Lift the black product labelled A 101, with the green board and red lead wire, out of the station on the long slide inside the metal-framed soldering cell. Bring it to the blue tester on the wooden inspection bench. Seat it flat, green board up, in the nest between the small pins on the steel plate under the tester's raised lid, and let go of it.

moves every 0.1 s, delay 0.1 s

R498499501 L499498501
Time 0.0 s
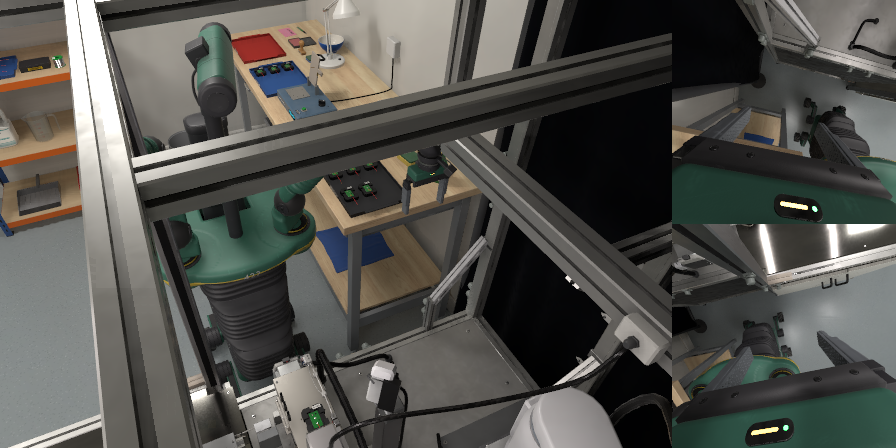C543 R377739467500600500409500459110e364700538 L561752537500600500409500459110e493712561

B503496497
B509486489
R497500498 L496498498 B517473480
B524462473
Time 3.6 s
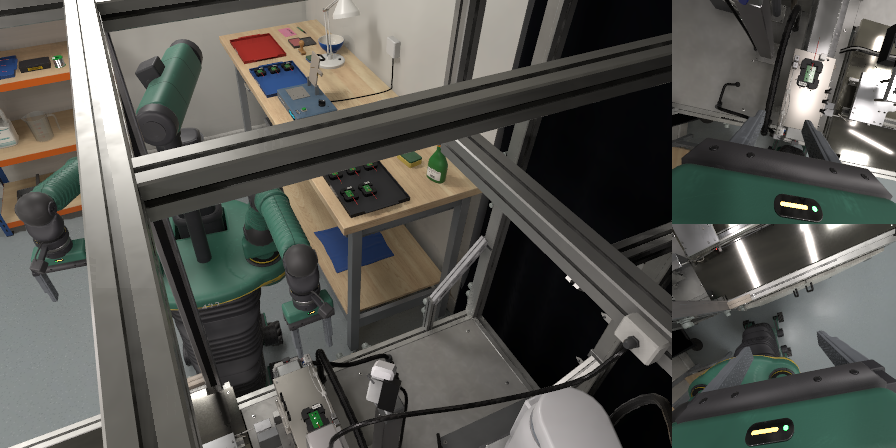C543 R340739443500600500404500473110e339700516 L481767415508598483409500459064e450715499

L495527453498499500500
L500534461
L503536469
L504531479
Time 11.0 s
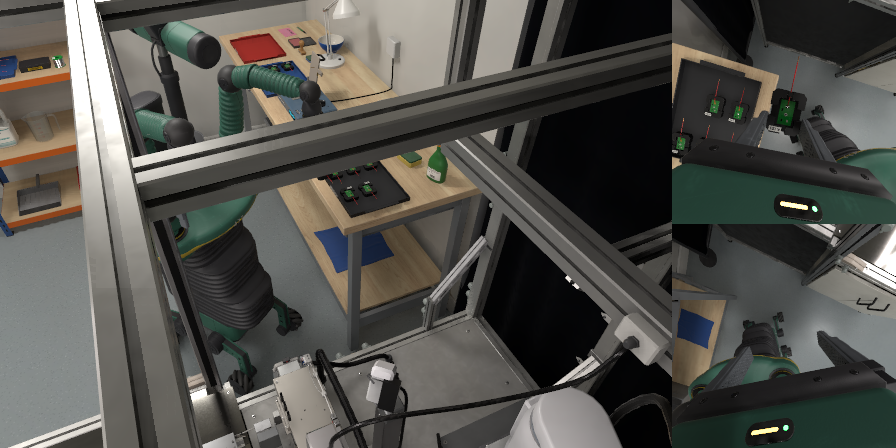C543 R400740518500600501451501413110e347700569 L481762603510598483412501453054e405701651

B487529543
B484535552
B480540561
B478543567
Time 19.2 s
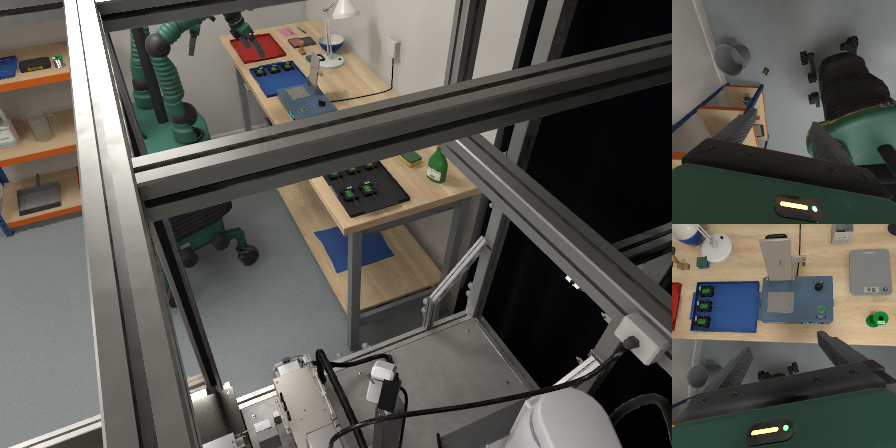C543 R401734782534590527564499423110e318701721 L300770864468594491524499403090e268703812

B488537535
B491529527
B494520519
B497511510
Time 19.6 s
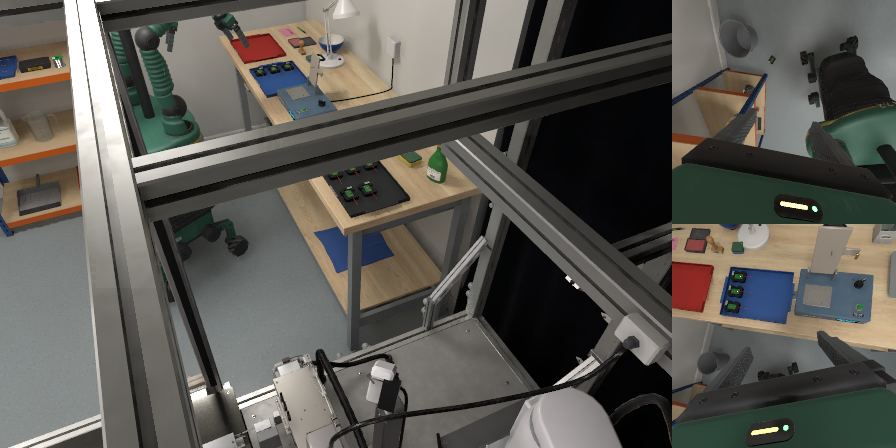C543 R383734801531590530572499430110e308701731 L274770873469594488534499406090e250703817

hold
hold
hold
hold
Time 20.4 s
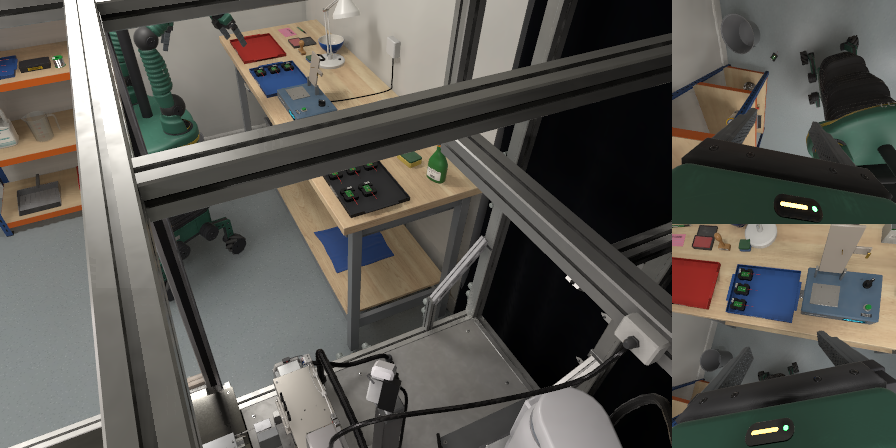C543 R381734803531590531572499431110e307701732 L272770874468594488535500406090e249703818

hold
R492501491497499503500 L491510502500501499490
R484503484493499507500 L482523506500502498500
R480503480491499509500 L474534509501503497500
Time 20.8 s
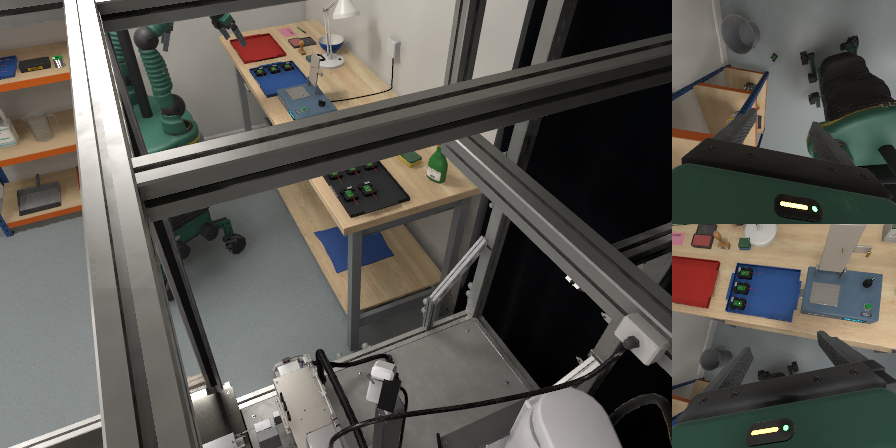C543 R379735799526593527573499432110e308701732 L269775875469594488533499406080e248702817

R480503480491499509500 L472540510501504496500
R480504480491499509500 L472544510501505496500
R480504480490499509500 L473545510501505496500
R481504479490498509500 L474546510501504496500
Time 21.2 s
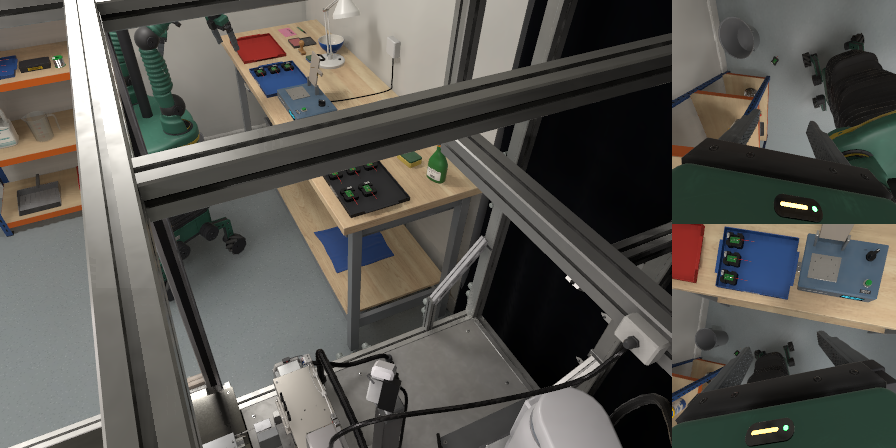C543 R371737791514598515574500433110e308701733 L258794879474596491527498404080e246702818

R481504479491498509500 L476547509501504496500
R480504479491499509500 L477548508501504496500
R481503481491499509500 L478549508502505496500
R488501487494499506500 L480550508502505496500
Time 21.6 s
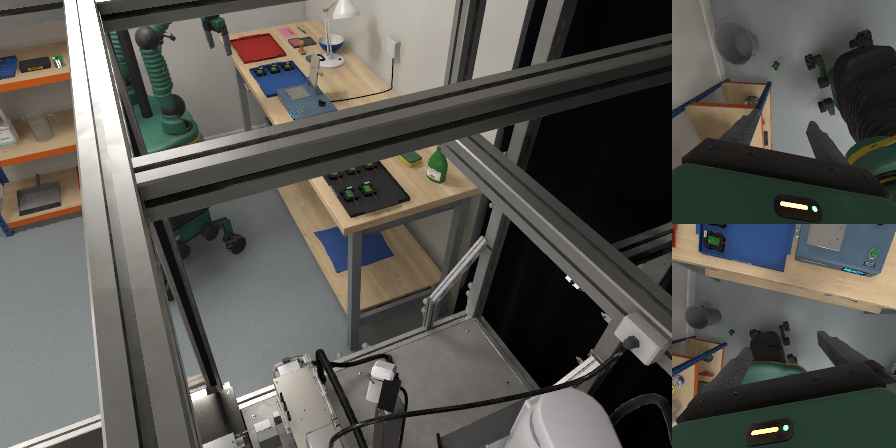C543 R364738784504600504575500434110e309701733 L249812883478597492522497403080e246704825

L481550507502504496500
L482550507501504496500
L483551506501504496500
L484552506502505495500
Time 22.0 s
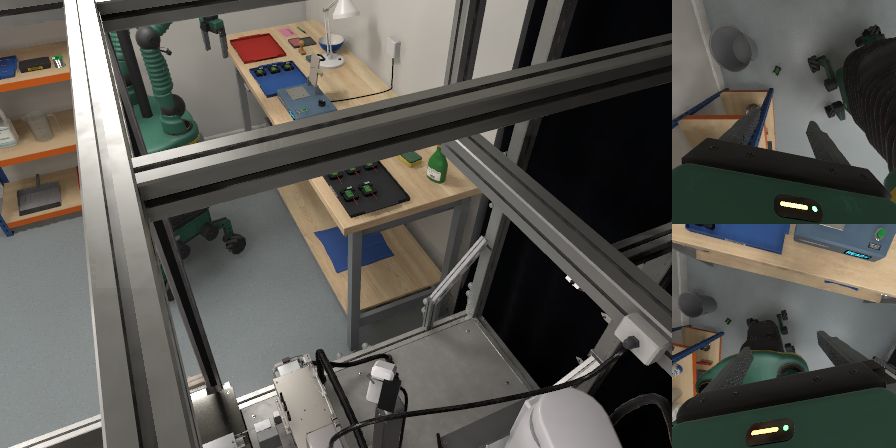C543 R362739782500600501576500435110e309701733 L241834886483598494516497401080e246710839

L485552506502505495500
L486551506502504496500
L487552506502504496500
L487552505502504496500
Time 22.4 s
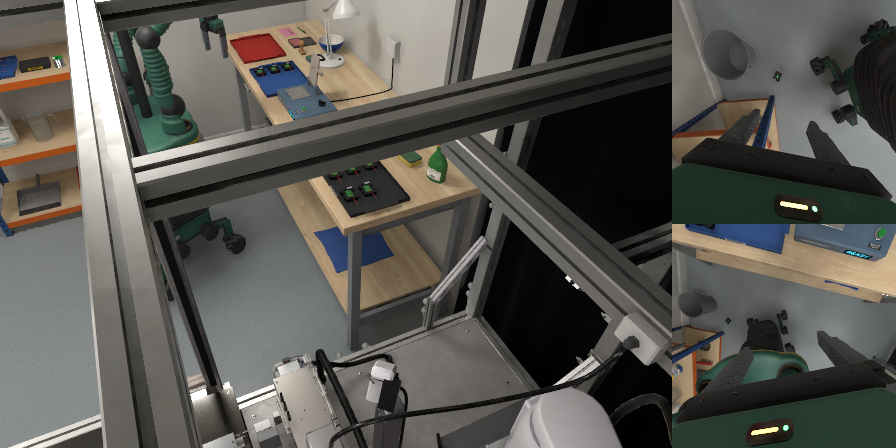C543 R362739782500600500576500435110e309701733 L234859888490599496509497400080e242721855

L488553505501504496500
L489553505501505496500
L490553504502505496500
L491553504502504496500
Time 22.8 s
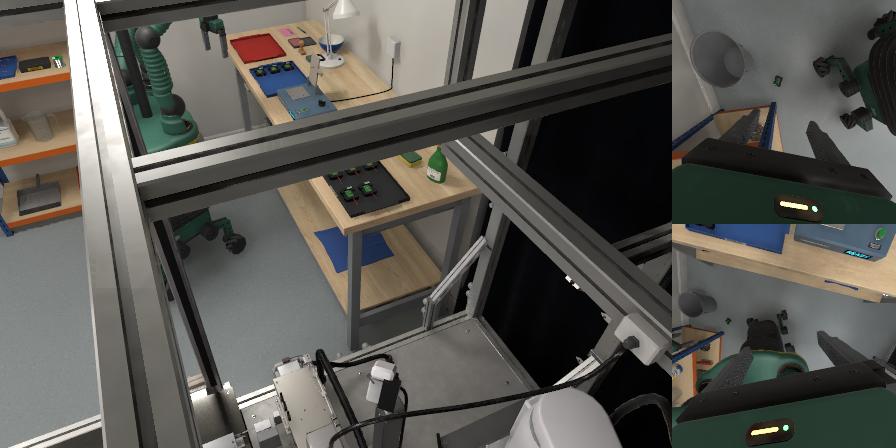C543 R362739782500600500576500435110e309701733 L230879890494600497503497400080e234739869

L491553504502504496500
L492554504502504496500
L492554503502504496500
L492553503501504496500
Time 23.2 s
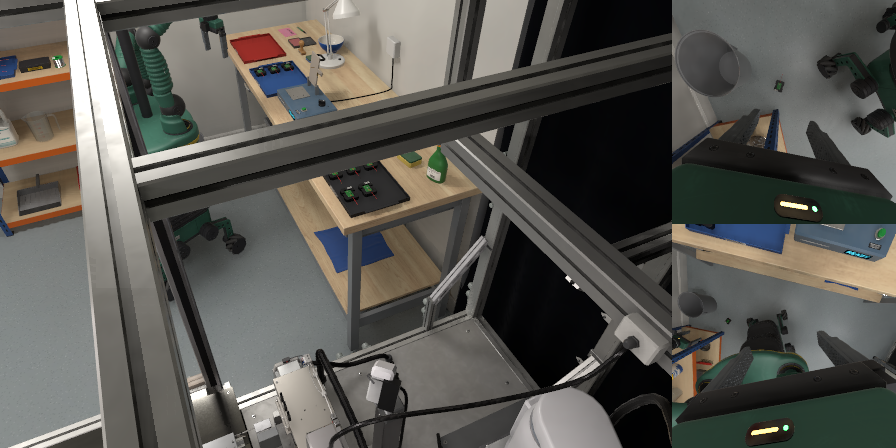C543 R362739782500600500576500435110e309701733 L226902892500600498497498400080e225760876

L493553504501504496500
L493553503502503498500
L494552502
L495545502
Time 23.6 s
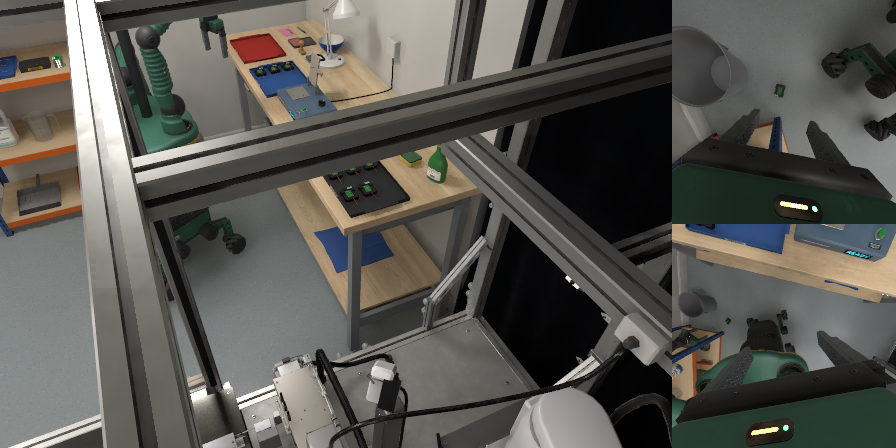C543 R362739782500600500576500435110e309701733 L223925893504600499492499400080e218783877

L496536502501500500500
L497520501
L499506501
hold
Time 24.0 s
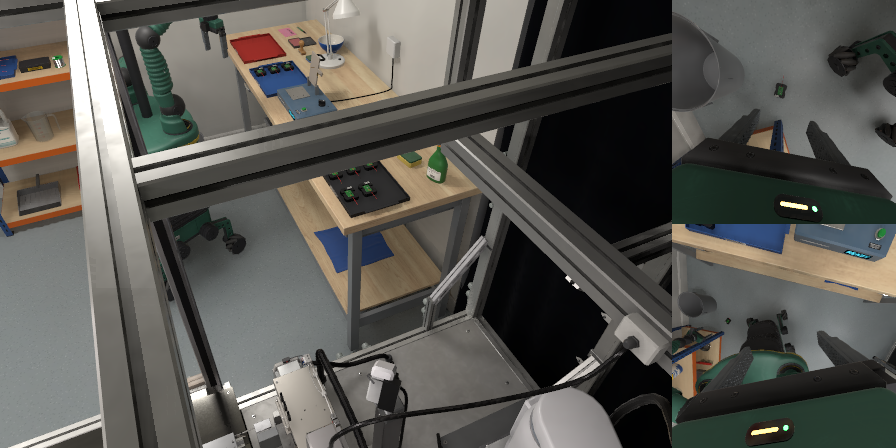C543 R362739782500600500576500435110e309701733 L221938893504600499492499400080e217794875

hold
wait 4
R501499498
hold
hold
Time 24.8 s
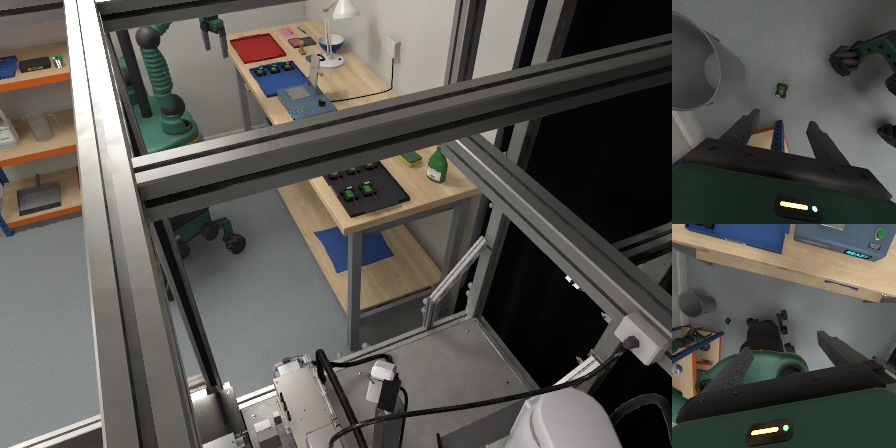C543 R362739782500600500576500435110e309701733 L221938894504600499492500400080e217794875

hold
R500500498
R500503498e500503500 L500501500e500504500
R500506498e500508501 L500506500e500508500
R500510499e501512501 L500510499e500512500
R500514499e501516501 L500513499e500515500
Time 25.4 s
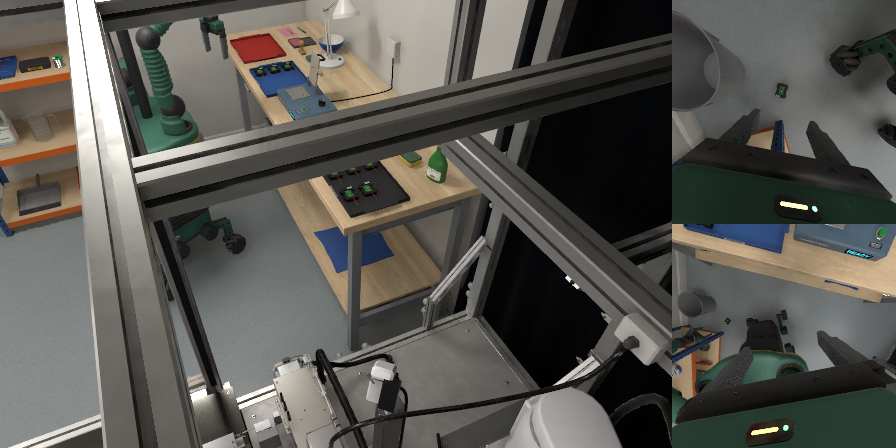C543 R362742782500600500576500435110e309704733 L221941894504600499492500400080e217797875

R500518498e500519500 L500517500e500519500
R500521498e500521500 L500520500e500523500
R500524498e499521499 L500523499e500526499
R500525498e499521499 L500524499e499526499
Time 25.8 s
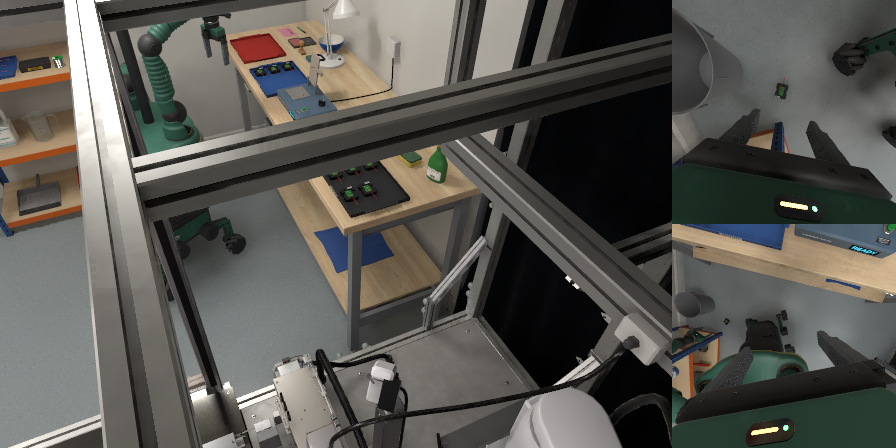C543 R362750782500600500576500435110e309712733 L221949894504600499492500400080e217806875

R500523499e500521500 L500522499e500525499
R500520499e500521501 L500520500e500522500
R500520499e500521501 L500519500e500521500
R500520498e501521500 L500519499e500522500
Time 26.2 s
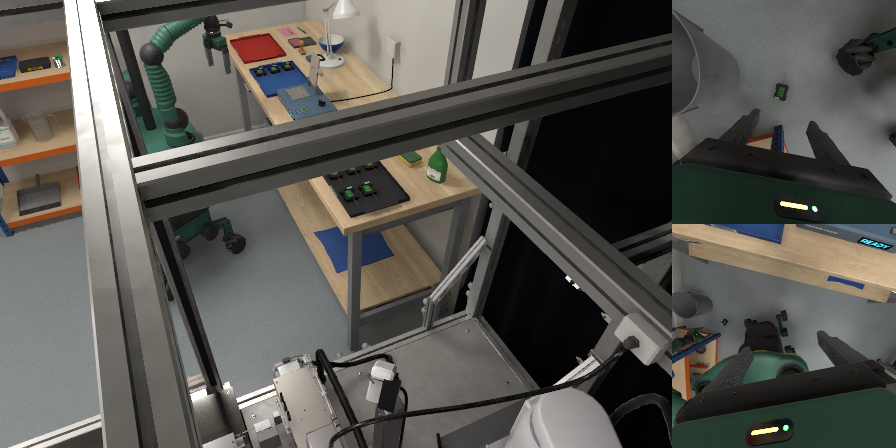C543 R362759782500600500576500435110e309721733 L221959894504600499492500400080e217816875

R500521498e501521500 L500520499e500522500
R500519498e501521501 L500519500e500521500
R500520499e500521501 L500520500e500522500
R500520499e501521500 L500519500e500521500
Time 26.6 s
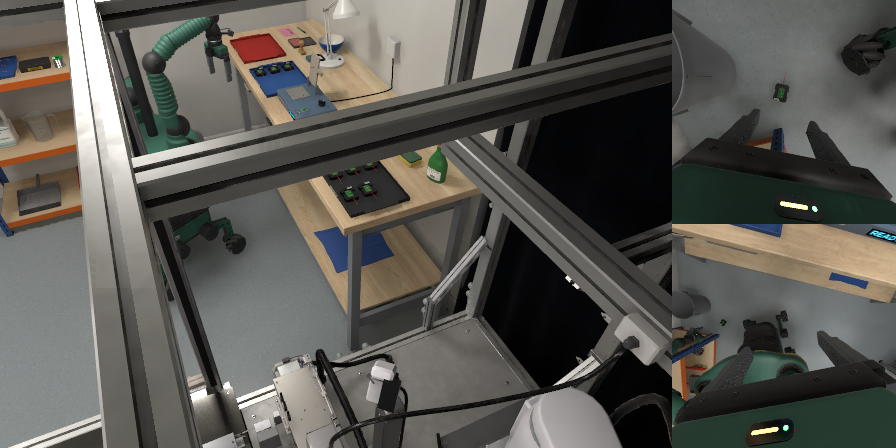C543 R362768782500600500576500435110e309730733 L221968894504600499492500400080e217825875

R500519498e501521500 L500518499e500520500
R500520498e500521500 L500519499e500521500
R500521498e500521501 L500520500e500522500
R500520499e501521501 L500519500e499522500
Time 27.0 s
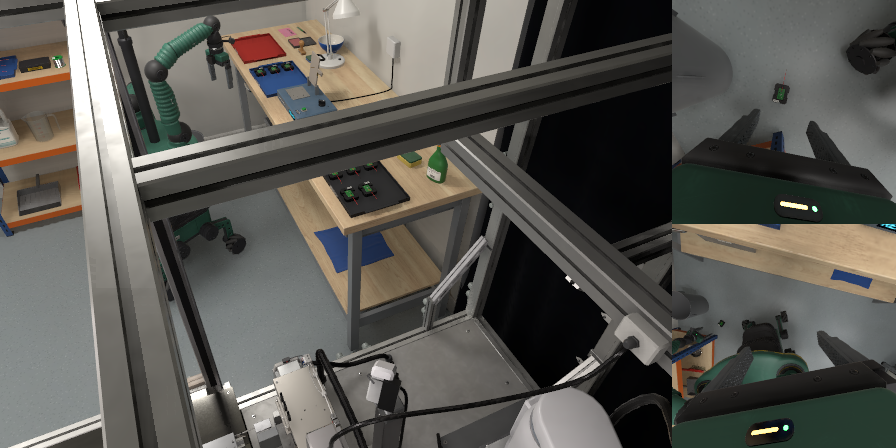C543 R362778782500600500576500435110e309739733 L221977894504600499492500400080e217834875

R500519499e501521501 L500518500e499520500
R501520498e500521500 L500520499e500522500
R500520498e500521500 L500520499e500522500
R500519499e501521501 L500519500e500521500
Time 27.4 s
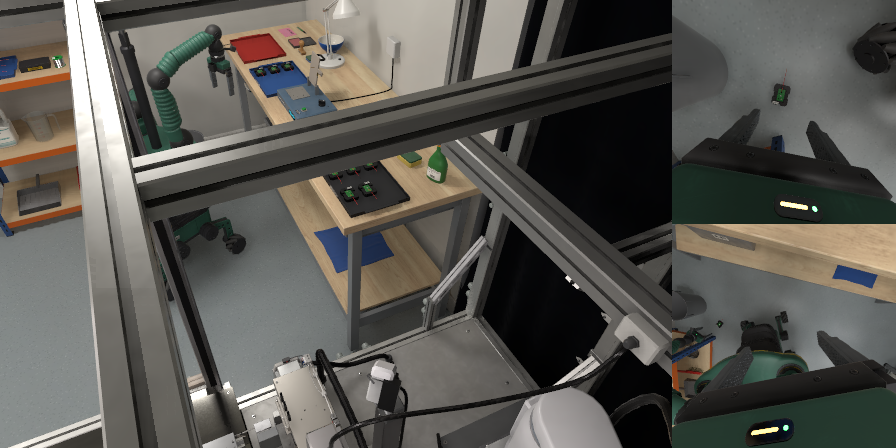C543 R362786782500600500576500435110e309748733 L221986894504600499492500400080e217843875

R500520499e501521501 L500519500e500521500
R500520498e501521501 L500519500e500521500
R500520498e500521500 L500519500e500521500
R500520499e500521500 L500519500e500522500
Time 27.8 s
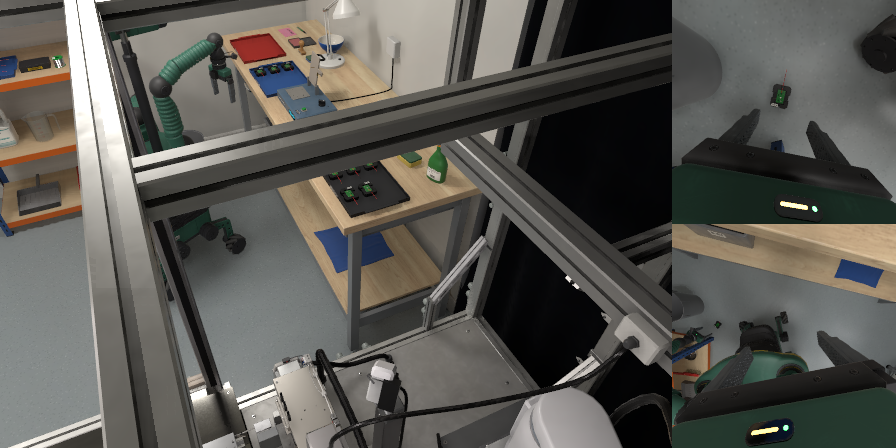C543 R362795782500600500576500435110e309757733 L221995894504600499492500400080e217851875

R500521499e500521500 L500520500e500522500
R500520499e501521501 L500519499e500521500
R500520498e500521500 L500519499e500521500
R500520498e500521500 L500520500e500522500
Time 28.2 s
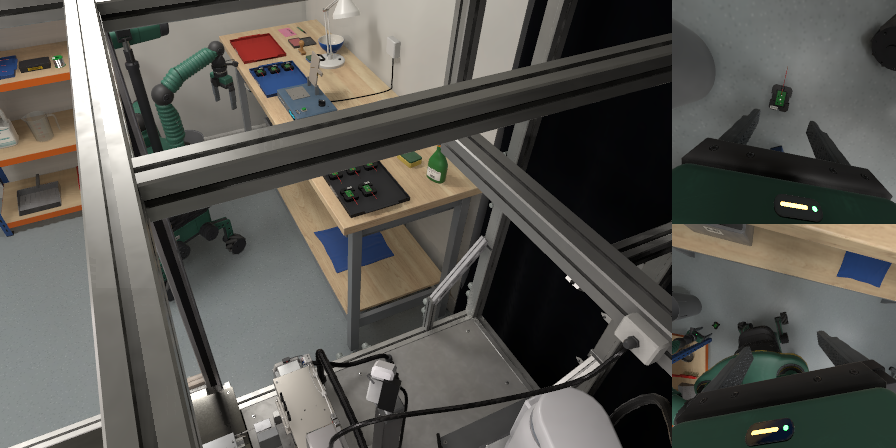C543 R362804782500600500576500435110e309765733 L221999894504600499492500400080e217860875

R500520499e501521501 L500519500e500522500
R500519499e501521501 L500519500e500521500
R501520499e501521501 L500519500e500521500
R501520498e501521501 L500519500e500521500
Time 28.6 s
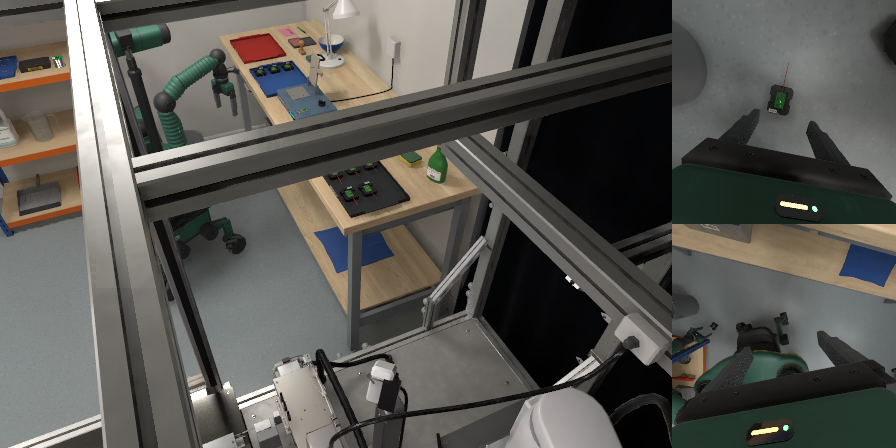C543 R362813782500600500576500435110e309774733 L221999894504600499492500400080e217869875

R500517499e501521501 L500516500e500518501
R500514499e502521502 L500513500e499515501
R500510499e502515501 L500509500e499511501
R500506498e501508500 L500505500e500507500
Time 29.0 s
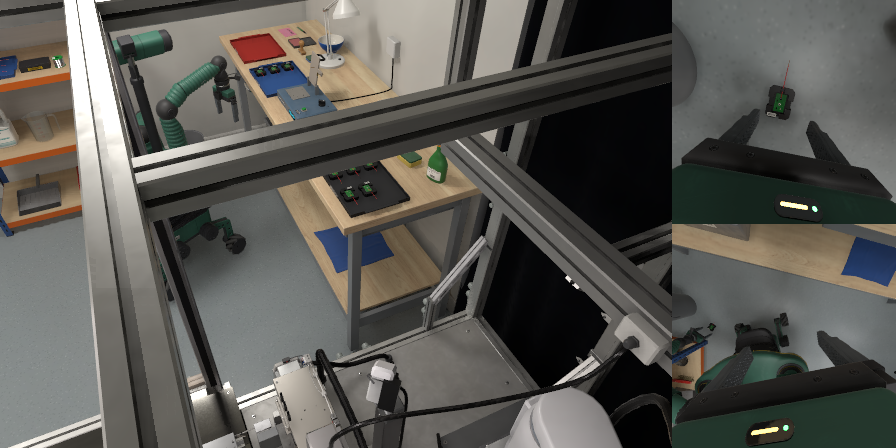C543 R362820782500600500576500435110e309783733 L221999894504600499492500400080e217876875

hold
hold
hold
L501509505500500500490
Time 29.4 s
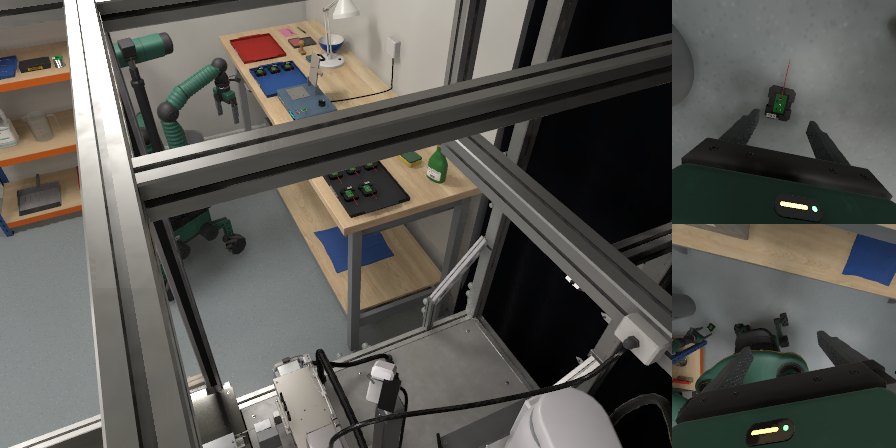C543 R362821782500600500576500435110e309783733 L221999894504600499492500400080e217876875

L502518509
L502527507
L501530503501501500500
L499527500
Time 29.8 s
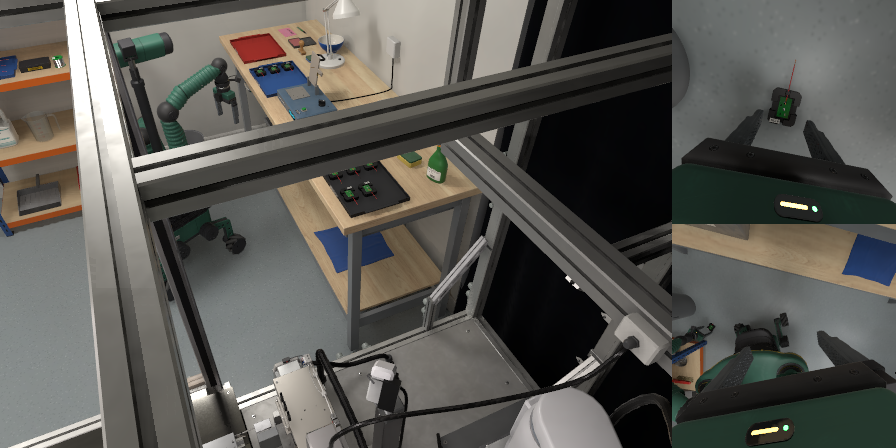C543 R362821782500600500576500435110e309783733 L222999896504600499492499400070e218889872

L500519500
L500509501
hold
L500499500
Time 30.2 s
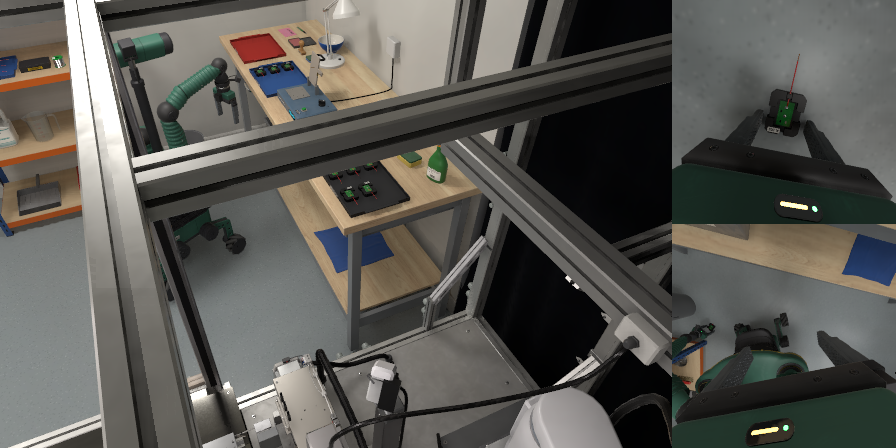C543 R362821782500600500576500435110e309783733 L222999896504600499491500400070e218895869

hold
hold
L500498501500500500486
L500498501500500500460
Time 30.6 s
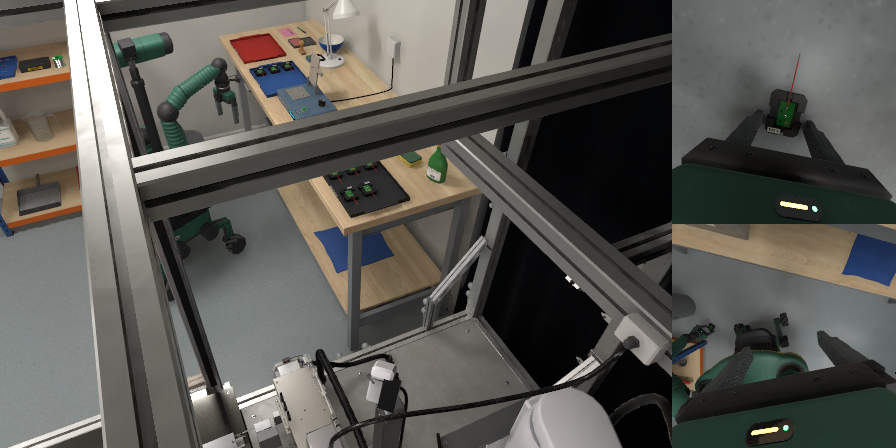C543 R362821782500600500576500435110e309783733 L222999897504600500491500400064e218895869

L500498501500500500460
L500499500500500500490
L500499500500500500490
L500498500500500500490
L500493500
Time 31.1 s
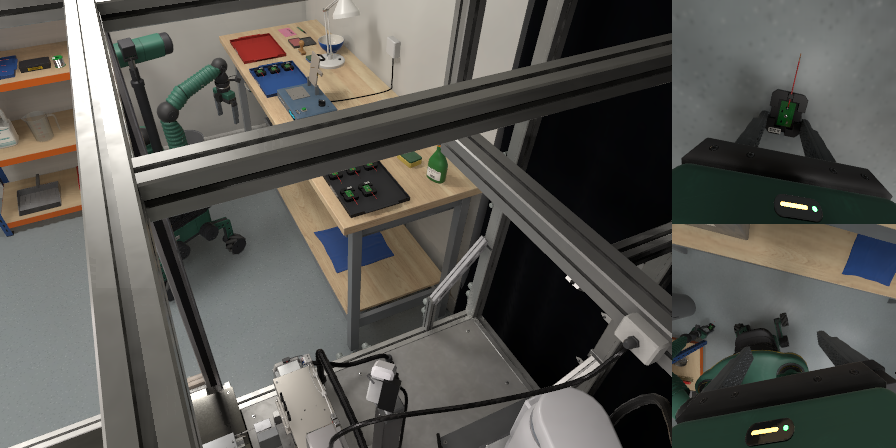C543 R362821782500600500576500435110e309783733 L222999897504600499491500400054e218895869

L501485500
L502472500
L504460500
R500499499500500500500 L506451500
